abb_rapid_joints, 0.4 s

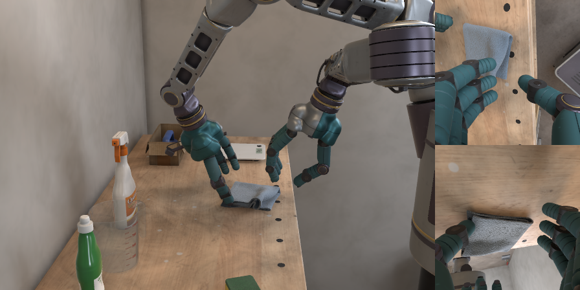R joints 10 64 -62 96 30 51 61, 328 -656 54, -44 9 -89, -59 -78 22, 129, tips 0 -80 232, 37 78 235, 0 77 235, -37 77 234. L joints -21 96 57 114 -117 69 90, 238 -475 114, 15 -36 -92, -57 73 -38, 42, tips 0 36 232, 37 -34 234, 0 -34 234, -37 -33 235. Torso joints 280. Camera 1315 472 699, -61 -72 -33, -76 65 0
T_ROB_R: MoveAbsJ [10.1,63.8,-61.6,95.7,30.0,51.3,61.0], vmax, fine, tool0;
T_ROB_R: g_MoveTo 129.4;
T_ROB_R: Set_thumb [0.0,-80.4,232.0];
T_ROB_R: Set_index [36.8,77.7,234.5];
T_ROB_R: Set_middle [0.0,77.4,234.6];
T_ROB_R: Set_ring [-36.8,77.4,234.4];
T_ROB_L: MoveAbsJ [-21.1,95.5,56.8,114.0,-117.4,69.1,89.7], vmax, fine, tool0;
T_ROB_L: g_MoveTo 41.9;
T_ROB_L: Set_thumb [0.0,36.2,231.9];
T_ROB_L: Set_index [36.8,-33.6,234.5];
T_ROB_L: Set_middle [0.0,-34.0,234.4];
T_ROB_L: Set_ring [-36.8,-33.5,234.7];
Set_torso [280.1];

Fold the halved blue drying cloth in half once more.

T_ROB_R: MoveAbsJ [10.1,63.9,-61.6,95.7,30.0,51.3,61.1], vmax, fine, tool0;
T_ROB_R: g_MoveTo 129.3;
T_ROB_R: Set_thumb [0.0,-79.7,232.0];
T_ROB_R: Set_index [36.9,77.6,234.5];
T_ROB_R: Set_middle [0.0,77.5,234.5];
T_ROB_R: Set_ring [-36.9,77.6,234.4];
T_ROB_L: MoveAbsJ [-22.3,96.2,54.5,105.2,-115.6,65.5,76.5], vmax, fine, tool0;
T_ROB_L: g_MoveTo 42.3;
T_ROB_L: Set_thumb [0.0,36.4,231.8];
T_ROB_L: Set_index [36.9,-33.3,234.4];
T_ROB_L: Set_middle [0.0,-33.7,234.5];
T_ROB_L: Set_ring [-36.9,-33.5,234.6];
